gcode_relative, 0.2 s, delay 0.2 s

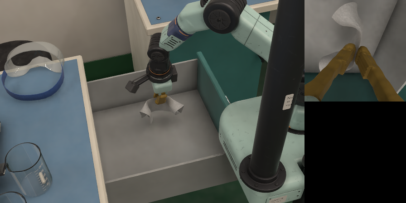R 330 258 109, 24 0 -97, 97 -1 24, 2. Camera -449 408 889, 70 -11 -71, -23 -97 -7

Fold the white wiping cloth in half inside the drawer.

G91 G1 X4.3 Y0.1 Z1.0 A0.2 B4.0 C0.0 S6.0
